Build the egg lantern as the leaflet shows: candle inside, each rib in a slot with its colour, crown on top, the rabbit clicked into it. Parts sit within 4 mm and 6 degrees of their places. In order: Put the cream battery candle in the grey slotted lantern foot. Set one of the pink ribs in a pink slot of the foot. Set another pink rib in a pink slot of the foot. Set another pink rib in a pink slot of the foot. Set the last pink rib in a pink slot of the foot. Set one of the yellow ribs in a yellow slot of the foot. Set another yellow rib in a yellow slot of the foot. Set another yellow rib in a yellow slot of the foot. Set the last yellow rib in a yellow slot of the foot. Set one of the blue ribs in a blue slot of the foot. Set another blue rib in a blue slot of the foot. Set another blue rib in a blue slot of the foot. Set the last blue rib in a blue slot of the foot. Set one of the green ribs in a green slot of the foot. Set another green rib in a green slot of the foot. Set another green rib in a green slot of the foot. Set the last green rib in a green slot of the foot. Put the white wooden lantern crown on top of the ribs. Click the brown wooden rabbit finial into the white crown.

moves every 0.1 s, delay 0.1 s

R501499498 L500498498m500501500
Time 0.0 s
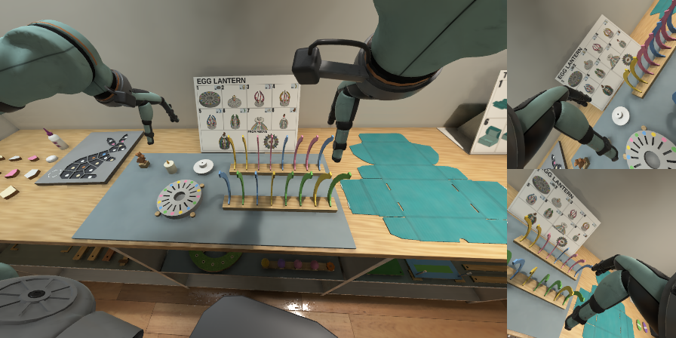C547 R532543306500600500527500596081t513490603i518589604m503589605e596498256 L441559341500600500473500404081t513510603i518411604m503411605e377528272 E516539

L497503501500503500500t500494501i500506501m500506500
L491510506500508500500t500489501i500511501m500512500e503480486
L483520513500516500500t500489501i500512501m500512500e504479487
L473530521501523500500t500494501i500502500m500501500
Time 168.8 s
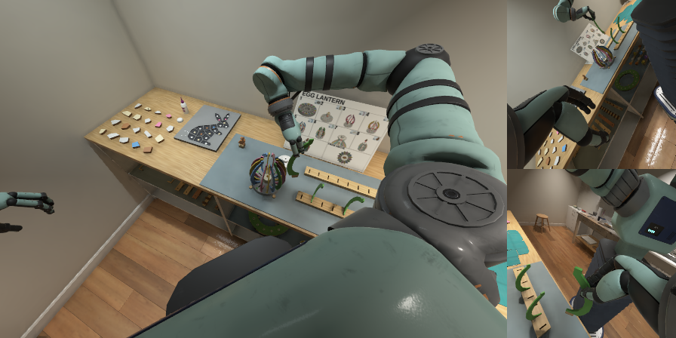C556 R530591330543590499507495400001t513532605i518544606m503546605e575540335 L376594281501600501429502429046t512490604i518431606m503431606e370554194 E475555

R444501512501464501500
R454510511500470501500
R468522509500477502500
R485538507500487502500
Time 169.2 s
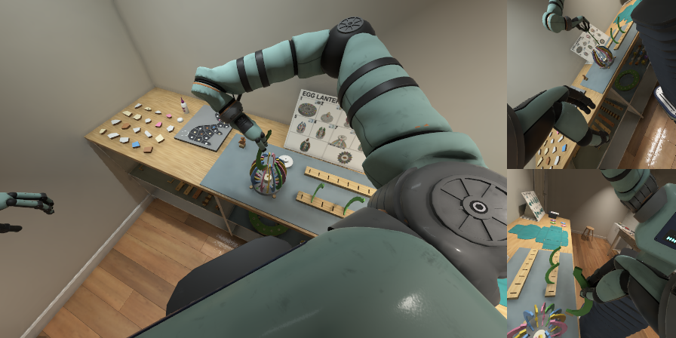C556 R505593336538590521556495417001t513532605i518544606m503546605e541533338 L376594281502600501429502429046t512490604i518431606m503431606e370554194 E475555

R499551505500495501500
R506557504
R507556503
R506548501
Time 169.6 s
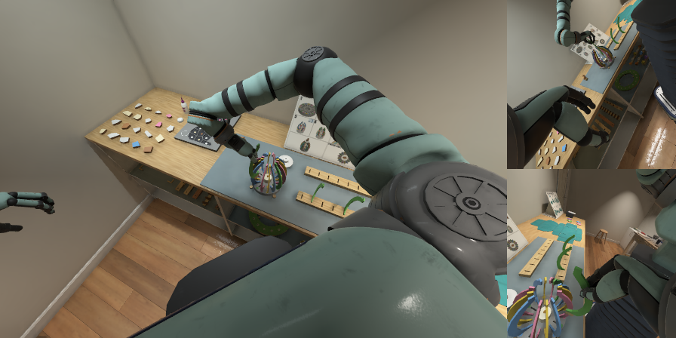C556 R501613339535590525566495425001t513532605i518544606m503546605e533545338 L376594281501600501429502429046t512490604i518431606m503431606e370554195 E475555

R504539500
R504526500e501523497
R503514499
R503506500
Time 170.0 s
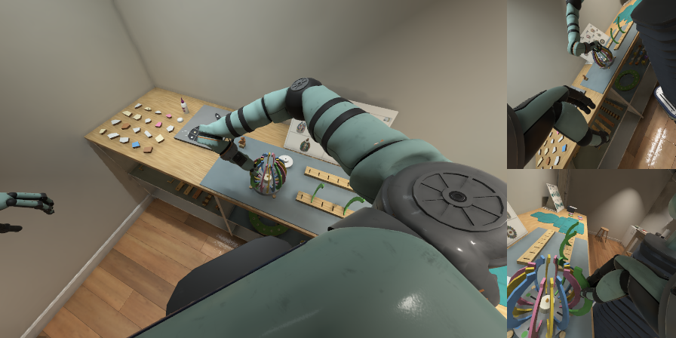C556 R502631339535590525566495425001t513532605i518544606m503546605e531558336 L376594281502600501429502429046t512490604i518431606m503431606e370554194 E475555

hold
hold
R502499499500500501500
hold
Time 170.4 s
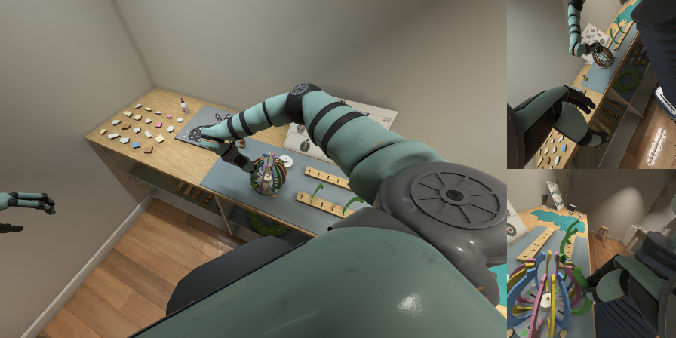C556 R502633339535590525566496425001t513532605i518544606m503546605e531560336 L376594281502600501429502429046t512490604i518431606m503431606e370554194 E475555

hold
hold
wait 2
R503498500
hold
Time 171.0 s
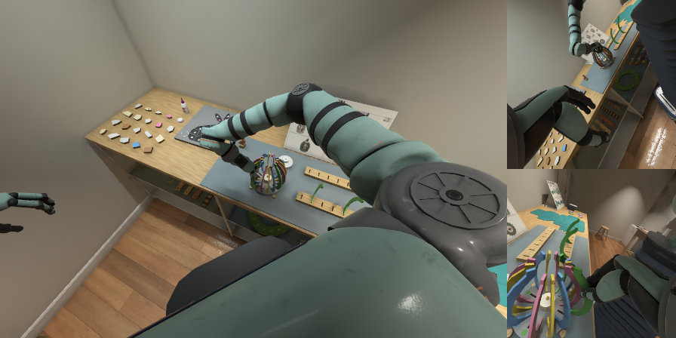C556 R502633339534591525566496425001t513532605i518544606m503546605e532560336 L376594281502600501429502429046t512490604i518431606m503431606e370554194 E475555

R502499499
hold
hold
R505500502501502501500
R508501504502504501500
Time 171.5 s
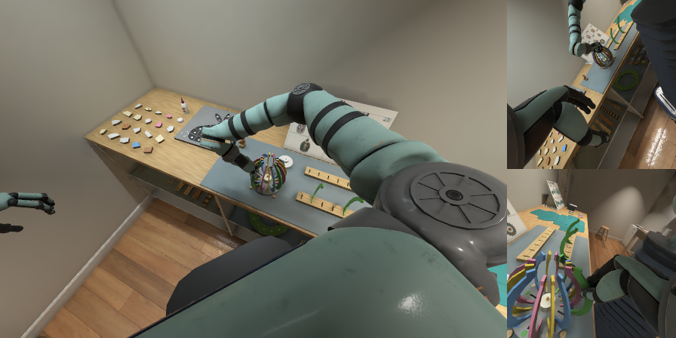C556 R503633339534591525566496425001t513532605i518544606m503546605e532560336 L376594281502600501429502429046t512490604i518431606m503431606e370554194 E475555

R509502504502505502500
R510502504502505502500
R508501503502504501500
R505500502
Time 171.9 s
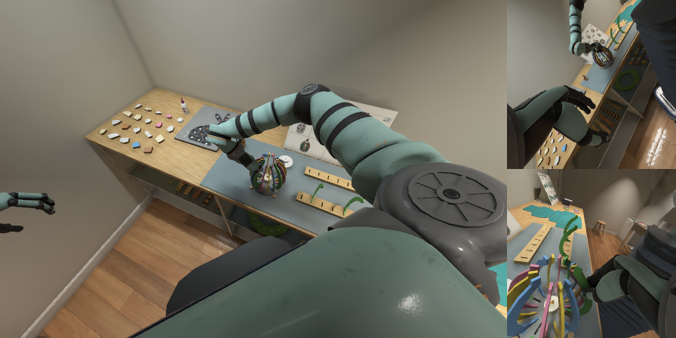C556 R506634341534591526560500420001t513532605i518544606m503546605e537561337 L376594281502600501429502429046t512490604i518431606m503431606e370554194 E475555

hold
R501500499
hold
hold
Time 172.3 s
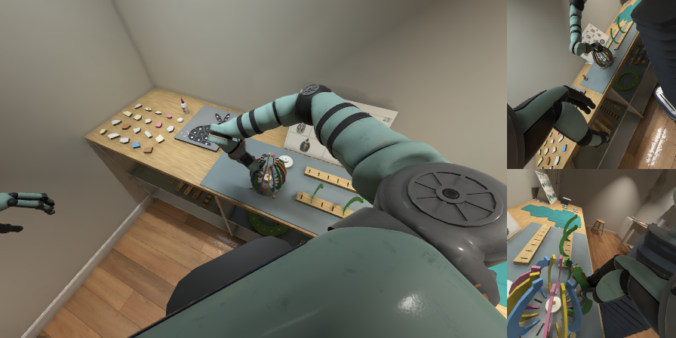C556 R507635342534590526559500419001t513532605i518544606m503546605e538561337 L376594281502600501429502429046t512490604i518431606m503431606e370554194 E475555

R502499500
hold
hold
R501499499
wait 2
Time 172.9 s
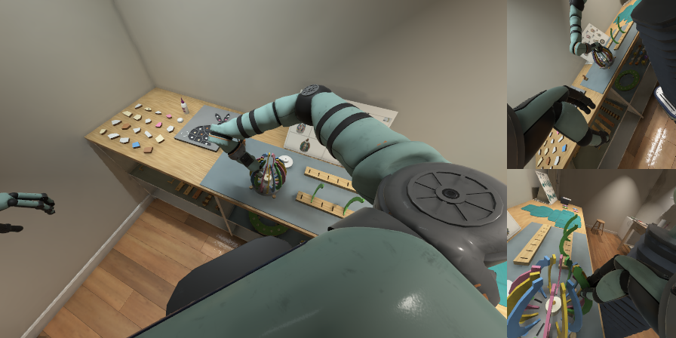C556 R507635342534591526559500419001t513532605i518544606m503546605e538561337 L376594281502600501429502429046t512490604i518431606m503431606e370554194 E475555

R501500500
R500500500
R500501500
R501502500
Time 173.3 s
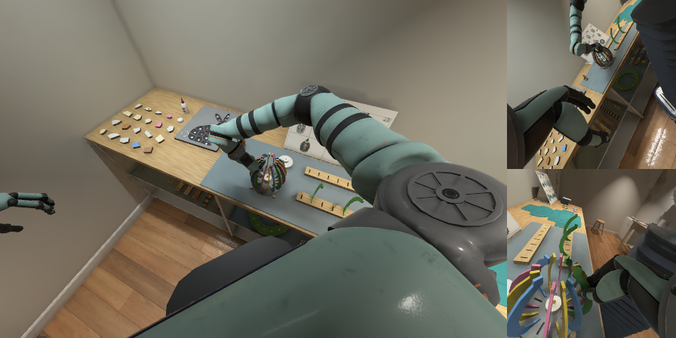C556 R506635342534590526559500419001t513532605i518544606m503546605e537561337 L376594281502600501429502429046t512490604i518431606m503431606e370554194 E475555

R501503499
R501503499
hold
hold
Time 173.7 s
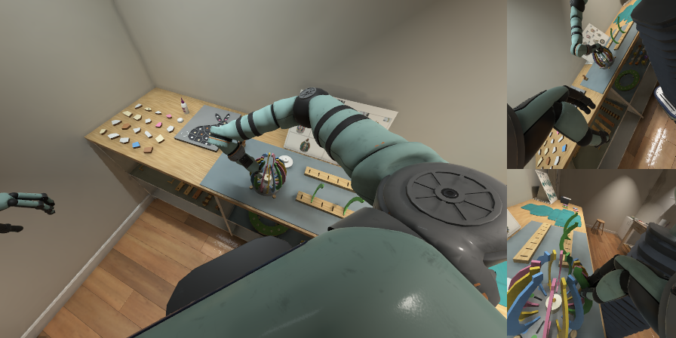C556 R506637342534590526559500419001t513532605i518544606m503546605e537563337 L376594281502600501429502429046t512490604i518431606m503431606e370554194 E475555

R502499499
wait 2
R501502499
R501505499t501505499
R502505500t500502500i500499500m500499500
